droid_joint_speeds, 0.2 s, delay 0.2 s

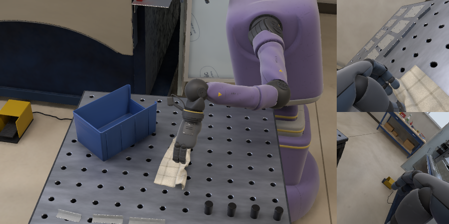R joints 125 3 -68 111 81 -115 103, 412 37 1049, 0 0 -100, 100 0 0, 83, tips 17 -11 104, 26 92 107, 7 92 107. L joints -37 74 72 82 49 -89 57, 342 787 874, 0 -9 -100, -7 -99 9, 24, tips 17 -20 106, 26 -60 107, 7 -60 107. Torso joints 180. Camera 218 1809 1815, 13 -79 -60, -98 -18 2

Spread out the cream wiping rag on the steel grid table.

[0.00, 0.00, 0.00, 0.00, 0.00, 0.00, 0.00, 0.00, 0.000, 0.000, 0.000, 0.000, 0.000, 0.000, 0.000, 0.000, 0.000, -0.06, 0.16, -0.42, -0.31, 0.14, 0.43, 0.22, 0.71, 0.000, 0.000, 0.000, 0.000, 0.000, 0.000, 0.000, 0.000, 0.000, 0.000]
